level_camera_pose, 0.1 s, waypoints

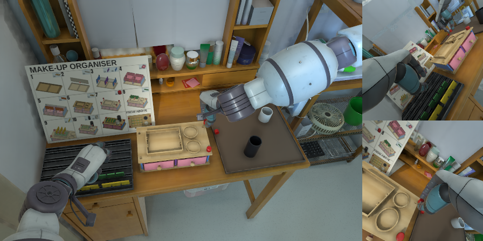R 119 727 563, 0 100 2, -23 -2 97, 4, tips 21 41 153, 24 74 156, 9 56 78. L -224 714 366, -4 91 41, -34 38 -86, 20, tips 21 -38 153, 29 -78 155, 5 -78 154. Base. Camera 1605, 3 79 61, 100 -4 0
R530682391500600502477498597004t500500500i500500500m500500500 L444678341496591541466538414020t500500500i500500500m500500500 B500500500

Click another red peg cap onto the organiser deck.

R528684391498600502475497597000t501511498i502490497 L444678341496591542466538414020t500501500i500499500
